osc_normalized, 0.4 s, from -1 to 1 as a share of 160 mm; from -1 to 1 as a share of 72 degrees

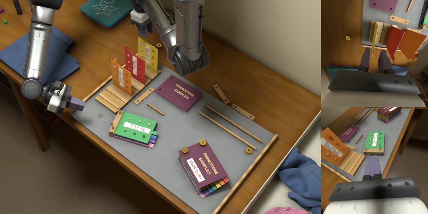R 304 26 949, -63 68 -37, 74 68 0, 0. L -49 -50 1032, 3 13 -99, 98 19 5, 24. Base. Camera 651 893 2185, -37 -45 -81, -78 63 0

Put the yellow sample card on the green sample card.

[0.000, 0.000, 0.000, 0.000, 0.000, 0.000, 1.00, 0.012, 0.033, -0.283, -0.006, 0.004, 0.010, 0.49, 0.000, 0.000, 0.000]
